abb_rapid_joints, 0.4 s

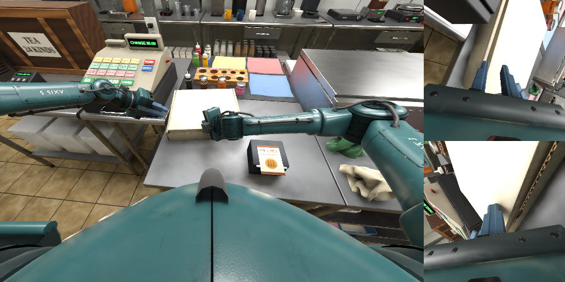R joints 75 26 -100 107 19 -54 -14, 522 28 84, 69 41 -59, -51 -30 -81, 0. L joints 99 54 -121 91 -50 28 27, 564 207 104, 39 -59 -70, 15 -71 68, 24. Torso joints 433. Base. Head 0 52. Camera 104 0 494, 62 0 -79, 0 -100 0
T_ROB_R: MoveAbsJ [75.4,25.9,-99.9,106.8,19.4,-53.8,-13.5], vmax, fine, tool0;
T_ROB_R: g_MoveTo 0.0;
T_ROB_L: MoveAbsJ [99.1,54.1,-121.1,91.2,-49.6,27.7,26.6], vmax, fine, tool0;
T_ROB_L: g_MoveTo 23.6;
Set_torso [433.4];
Set_base [0.0,0.0,0.0];
Set_head [0.0,52.0];

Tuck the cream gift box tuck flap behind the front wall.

T_ROB_R: MoveAbsJ [73.9,25.5,-100.3,105.6,17.8,-53.2,-13.0], vmax, fine, tool0;
T_ROB_L: MoveAbsJ [101.2,56.7,-120.3,91.5,-49.3,31.2,26.0], vmax, fine, tool0;
Set_base [-0.1,0.0,0.0];
Set_head [-0.1,51.9];
